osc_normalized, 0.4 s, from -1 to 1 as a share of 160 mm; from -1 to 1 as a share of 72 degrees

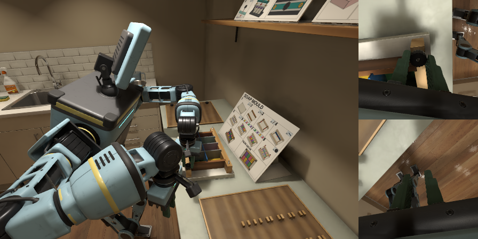R 420 -360 200, 0 0 -100, -24 -97 0, 22. L 441 -65 91, 0 0 -100, -99 11 0, 27. Base. Camera 519 -677 674, -15 86 -49, 99 15 -4

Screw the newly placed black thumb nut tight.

[0.000, 0.000, 0.000, 0.000, 0.000, 0.000, 0.60, 0.000, 0.000, 0.000, 0.000, 0.000, -0.013, 0.25, 0.000, 0.000, 0.000]
